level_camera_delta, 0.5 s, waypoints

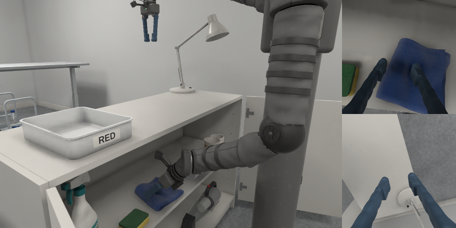R -107 -61 1276, 0 100 0, -73 0 69, 40. L -72 542 825, -57 72 40, 58 0 81, 52. Camera 1035, 0 26 97, 100 0 0

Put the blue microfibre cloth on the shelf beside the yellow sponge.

R500500500 L582369405500500500500
